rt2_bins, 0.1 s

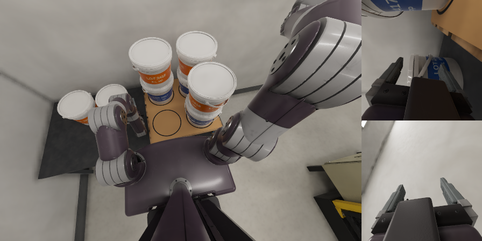R 426 -501 850, 61 -51 61, 42 -45 -79, 94. L 516 236 148, 98 19 -5, -8 14 -99, 94. Base. Camera 0 -12 901, 39 -8 -92, -19 -98 0

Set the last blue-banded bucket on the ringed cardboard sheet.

0 128 128 128 128 128 128 0 133 128 128 128 128 130 0 128 128 128
